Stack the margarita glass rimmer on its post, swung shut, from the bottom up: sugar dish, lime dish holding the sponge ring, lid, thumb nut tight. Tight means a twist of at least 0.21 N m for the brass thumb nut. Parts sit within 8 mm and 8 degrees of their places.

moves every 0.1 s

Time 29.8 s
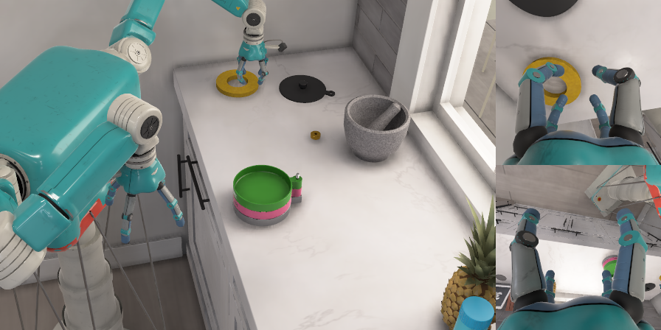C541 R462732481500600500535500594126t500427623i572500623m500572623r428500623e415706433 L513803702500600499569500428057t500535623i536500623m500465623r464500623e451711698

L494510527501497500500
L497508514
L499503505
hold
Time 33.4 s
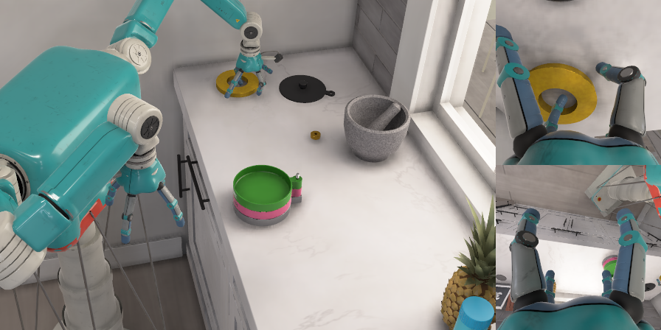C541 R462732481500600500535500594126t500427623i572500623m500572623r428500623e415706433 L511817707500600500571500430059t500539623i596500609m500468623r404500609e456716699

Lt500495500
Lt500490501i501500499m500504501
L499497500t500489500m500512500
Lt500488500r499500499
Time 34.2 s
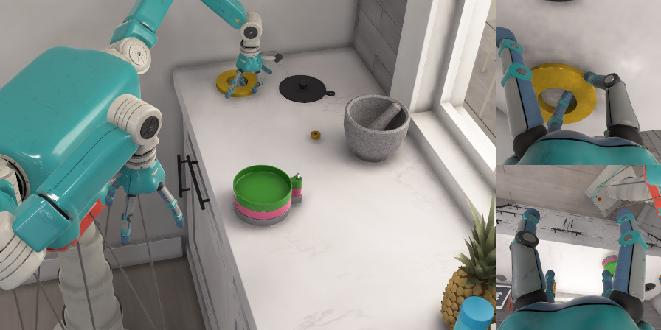C541 R461732481500600501535500594126t500427623i572500623m500572623r428500623e415706433 L511816707501600500571500430029t500521625i594500611m500479625r406500610e456716699

L499502500t500481487i498500501m500530479r502500502
L499495500t500476483i496500503m500537472r505500504
L499482500i496500503m500534475r505500504
L499471500t500475485i497500502m500535475r505500504
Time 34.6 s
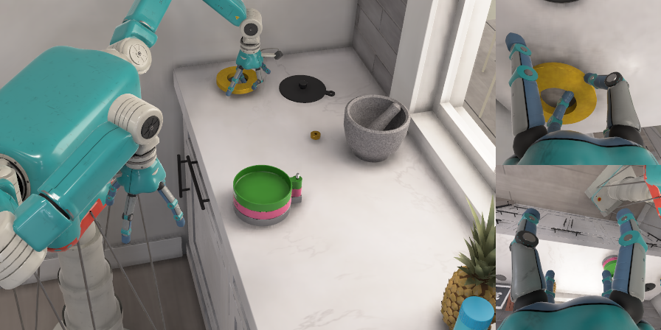C541 R462732481499600500535500594126t500427623i572500623m500572623r428500623e415706433 L511812707500600500571500430026t500520622i587500616m500481623r411500614e455715699

L499466500i498500501r504500503
L500472500r504500502
L500485500
hold
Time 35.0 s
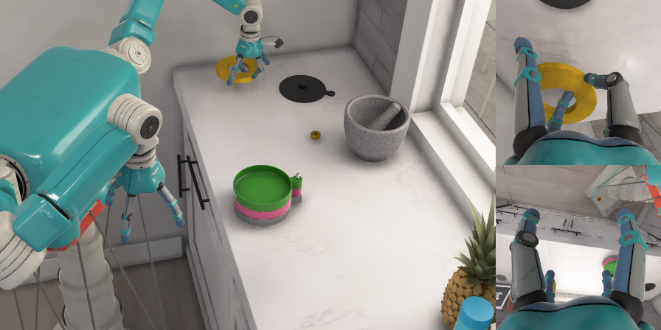C541 R462732481500600500535500594126t500427623i572500623m500572623r428500623e415706433 L511804706500600500571500430026t500520622i582500620m500481623r416500617e451710698

Li503500498r505500503
hold
L500497491500507500500r506500503
L499494476499519500500
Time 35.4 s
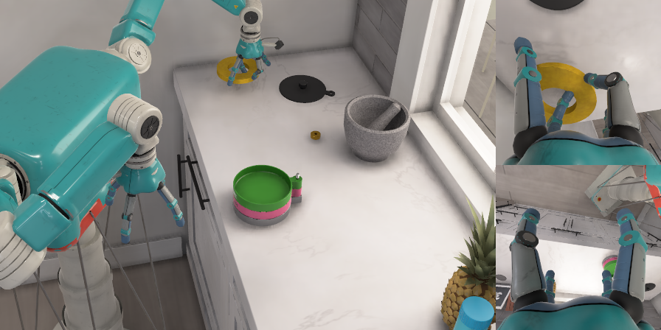C541 R462732481500600500535500594126t500427623i572500623m500572623r428500623e415706433 L511803704500600500566500425026t500520622i582500620m500481623r421500620e451710698

L498491459499531500500
L498489446499540500500r503500501
L498488439498545500500
L498487438497547500500
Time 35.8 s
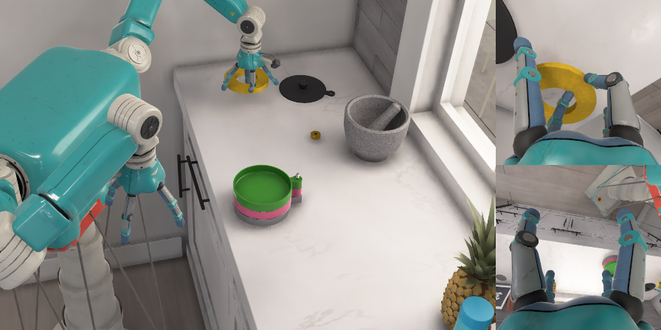C541 R462732481500600500535500594126t500427623i572500623m500572623r428500623e415706433 L511799680500600498511498401026t500520622i582500619m500481623r424500621e450709697

L498487437498547501500
L498487437498547501500
L498488437498547501500
L498488437498547501500
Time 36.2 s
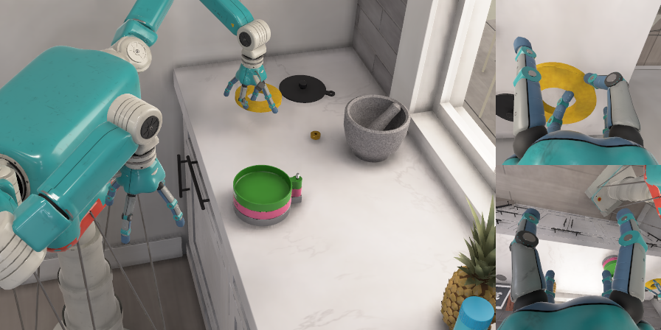C541 R462732481500600500535500594126t500427623i572500623m500572623r428500623e415706433 L511794653497600497443495418026t500520622i582500619m500481623r424500622e458714697

L498487438498547502500
L498487437499547502500e546527484
L498488437499547502500e551527475
L499487437499547502500
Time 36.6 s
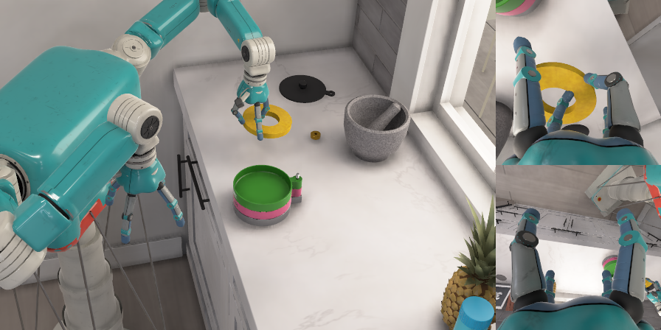C541 R462732481500600500535500594126t500427623i572500623m500572623r428500623e415706433 L511789626492600499403492475026t500520622i582500619m500481623r425500622e477726691

L498488437499546502500
L497487437500546501500
L497488439500546501500
L497491442500543501500
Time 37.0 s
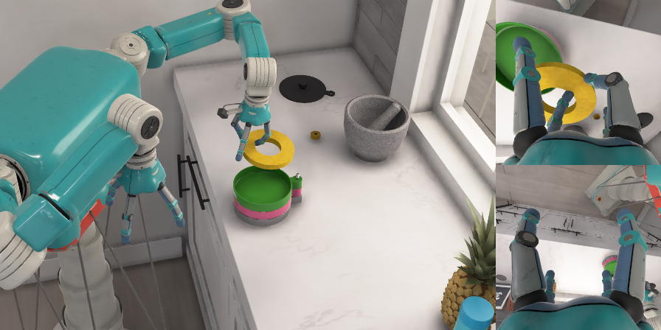C541 R462732481500600500535500594126t500427623i572500623m500572623r428500623e415706433 L511785599491600505410490543026t500520622i582500619m500481623r425500622e499736671

L497496452500536501500e525506449
L498501467500525500500
L498504483500515500500
L499503494500507500500
